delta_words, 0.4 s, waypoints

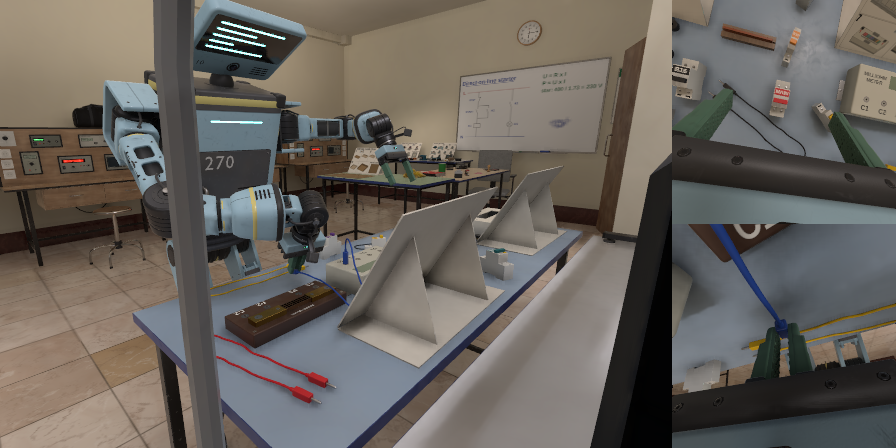R -118 346 919, -28 86 43, -84 0 -55, 11. L 224 146 1219, 36 87 -34, -69 0 -72, 110. Base. Camera 390, 0 24 97, 100 1 0

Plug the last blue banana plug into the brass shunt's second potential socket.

R right 12 up 122 near 9 tipnear 10 ccw 13 tipright 20 close 11 L right 0 B500500500
